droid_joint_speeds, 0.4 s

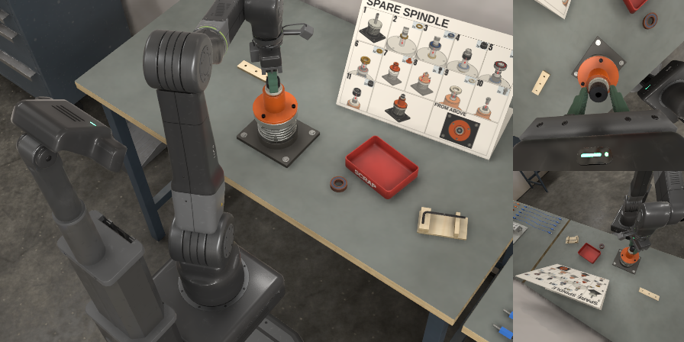R joints -27 18 87 0 76 -106, 464 128 205, 0 -1 -100, -73 -68 1, 41. Torso joints 421. Base. Camera -405 -671 1349, 43 45 -78, 64 -77 -9

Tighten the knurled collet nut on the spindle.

[0.00, -0.01, 0.01, 0.00, -0.01, -2.17, 0.63, 0.000, 0.000, 0.000, 0.000]
